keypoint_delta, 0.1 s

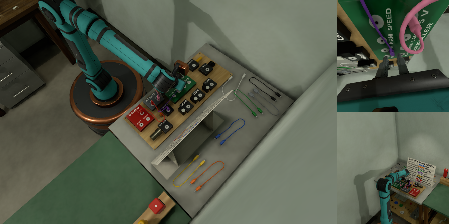R 5 965 637, 37 79 49, -80 0 60, 24. Camera 1019, -6 90 43, 100 7 0

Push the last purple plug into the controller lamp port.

R502512503500501499500501499
